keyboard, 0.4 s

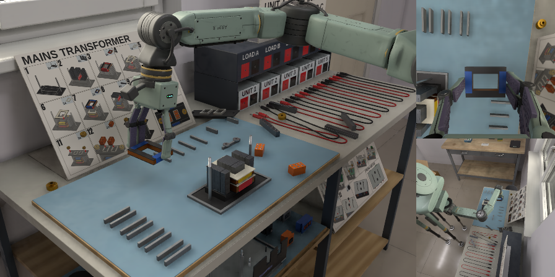R -126 418 816, -12 98 -14, -79 -1 62, 78. Base. Camera 512, 0 44 90, 100 0 0

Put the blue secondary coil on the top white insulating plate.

> d84 r27 s3 e2 x9
